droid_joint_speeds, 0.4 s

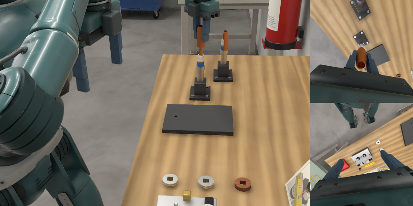R joints 103 18 -60 115 -63 114 -74, 285 -44 372, 0 0 -100, 0 100 0, 110. L joints 44 113 -51 105 105 -82 -122, 278 560 214, 0 0 -100, 89 -46 0, 28. Torso joints 448. Base. Camera 667 -611 695, -38 78 -51, 91 41 -4

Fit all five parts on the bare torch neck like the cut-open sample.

[0.00, 0.00, 0.00, 0.00, 0.00, 0.00, 0.00, 0.00, -0.01, 0.00, -0.06, 0.02, -0.02, 0.06, 0.01, 1.00, 0.000, 0.000, 0.000, 0.000]
